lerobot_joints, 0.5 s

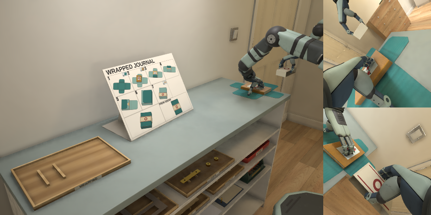R joints 151 29 29 134 39 14 -3, 452 -189 977, 0 0 -100, 100 0 0, 44, tips 12 10 104, 17 71 105, 3 62 105, -10 65 102. L joints 111 1 9 76 -42 -28 -67, 521 6 868, -1 -15 -99, 5 99 -15, 81, tips 12 30 90, 18 -107 93, 4 -107 93, -11 -108 90. Torso joints 713. Base. Camera -174 1372 1397, 68 -61 -40, -67 -75 0
{"right_j1.pos": 150.6, "right_j2.pos": 28.8, "right_j3.pos": 28.5, "right_j4.pos": 134.1, "right_j5.pos": 38.5, "right_j6.pos": 14.4, "right_j7.pos": -3.4, "right_grip.pos": 55, "right_thumb_x.pos": 12.4, "right_thumb_y.pos": 9.7, "right_thumb_z.pos": 104.1, "right_index_x.pos": 17.3, "right_index_y.pos": 71.0, "right_index_z.pos": 105.1, "right_middle_x.pos": 3.0, "right_middle_y.pos": 61.9, "right_middle_z.pos": 104.8, "right_ring_x.pos": -10.4, "right_ring_y.pos": 65.2, "right_ring_z.pos": 102.1, "left_j1.pos": 111.2, "left_j2.pos": 1.5, "left_j3.pos": 9.4, "left_j4.pos": 75.9, "left_j5.pos": -42.3, "left_j6.pos": -28.2, "left_j7.pos": -67.4, "left_grip.pos": 100, "left_thumb_x.pos": 11.8, "left_thumb_y.pos": 29.9, "left_thumb_z.pos": 90.3, "left_index_x.pos": 18.1, "left_index_y.pos": -107.0, "left_index_z.pos": 92.6, "left_middle_x.pos": 4.2, "left_middle_y.pos": -106.9, "left_middle_z.pos": 93.1, "left_ring_x.pos": -10.7, "left_ring_y.pos": -107.7, "left_ring_z.pos": 90.4, "t1.pos": 713.2, "forward.pos": 0.0, "left.pos": 0.0, "turn_left.pos": 0.0}

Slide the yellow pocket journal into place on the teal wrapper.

{"right_j1.pos": 150.6, "right_j2.pos": 28.9, "right_j3.pos": 28.5, "right_j4.pos": 134.0, "right_j5.pos": 38.5, "right_j6.pos": 14.4, "right_j7.pos": -3.4, "right_grip.pos": 36, "right_thumb_x.pos": 12.4, "right_thumb_y.pos": 15.7, "right_thumb_z.pos": 104.0, "right_index_x.pos": 17.3, "right_index_y.pos": 69.2, "right_index_z.pos": 105.2, "right_middle_x.pos": 3.4, "right_middle_y.pos": 59.1, "right_middle_z.pos": 104.8, "right_ring_x.pos": -10.3, "right_ring_y.pos": 64.6, "right_ring_z.pos": 102.0, "left_j1.pos": 114.8, "left_j2.pos": -1.1, "left_j3.pos": 8.6, "left_j4.pos": 84.7, "left_j5.pos": -41.4, "left_j6.pos": -22.6, "left_j7.pos": -69.4, "left_grip.pos": 100, "left_thumb_x.pos": 13.5, "left_thumb_y.pos": 29.0, "left_thumb_z.pos": 90.8, "left_index_x.pos": 17.5, "left_index_y.pos": -107.6, "left_index_z.pos": 92.1, "left_middle_x.pos": 4.1, "left_middle_y.pos": -104.9, "left_middle_z.pos": 95.1, "left_ring_x.pos": -10.6, "left_ring_y.pos": -107.8, "left_ring_z.pos": 90.4, "t1.pos": 713.1, "forward.pos": -0.1, "left.pos": -0.2, "turn_left.pos": 0.0}
